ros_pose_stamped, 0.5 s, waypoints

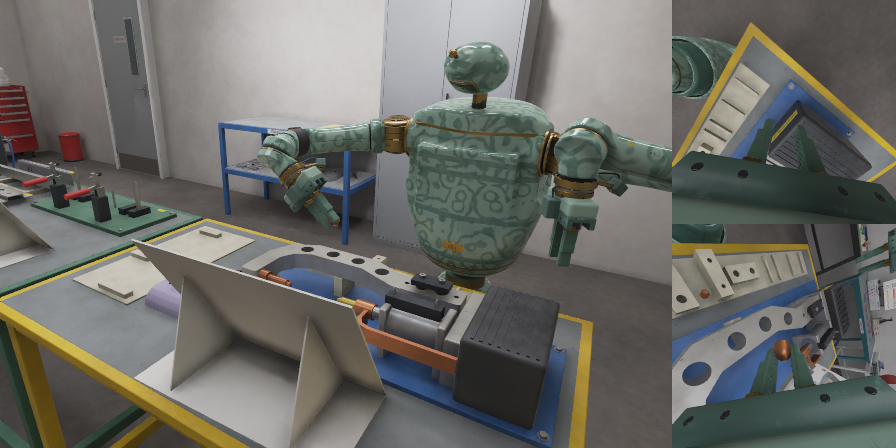R 517 -171 191, -6 75 -66, 9 66 75, 19. L 423 300 205, 0 0 -100, 87 50 0, 30. Base. Camera 1274 388 545, -76 -54 -36, -59 81 2
right_pose: {position: {x: 0.5171, y: -0.1714, z: 0.1911}, orientation: {x: -0.029, y: -0.910, z: -0.411, w: 0.044}}
right_gripper: {position: 0.0189}
left_pose: {position: {x: 0.4228, y: 0.2997, z: 0.2045}, orientation: {x: -0.500, y: -0.866, z: 0.000, w: 0.002}}
left_gripper: {position: 0.0304}
base: {forward: 0.0000, left: 0.0000, turn_left: 0.000}

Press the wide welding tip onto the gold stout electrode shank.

right_pose: {position: {x: 0.5771, y: -0.1339, z: 0.1761}, orientation: {x: -0.321, y: -0.853, z: -0.387, w: 0.143}}
right_gripper: {position: 0.0000}
left_pose: {position: {x: 0.4229, y: 0.2999, z: 0.2046}, orientation: {x: -0.500, y: -0.866, z: 0.000, w: 0.002}}
